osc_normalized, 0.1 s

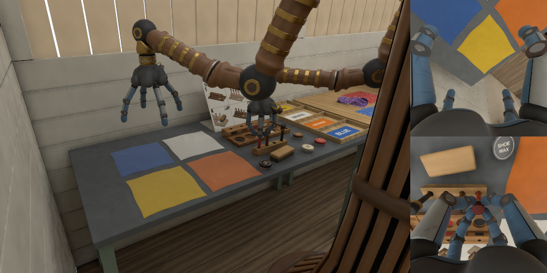R 499 31 116, 0 0 -100, 72 70 -1, 22, tips 0 -21 178, 21 0 179, 0 20 179, -21 0 179. L 558 526 298, 0 0 -100, 0 -100 0, 195, tips 0 110 179, 110 0 179, 0 -110 179, -110 0 179. Base. Camera -364 844 640, 78 -46 -42, -51 -86 -1

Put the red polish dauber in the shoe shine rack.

[0.000, 0.000, 0.031, 0.000, 0.000, 0.000, 0.93, 0.000, 0.000, 0.000, 0.000, 0.000, 0.000, 0.000, 0.000, 0.000, 0.000, 0.000, 0.000, 0.000, 0.000, 0.000, 0.000, 0.000, 0.000, -1.00, 0.000, 0.000, 0.000, 0.000, 0.000, 0.000, 0.000, 0.000, 0.000, 0.000, 0.000, 0.000, 0.000, 0.000, 0.000]
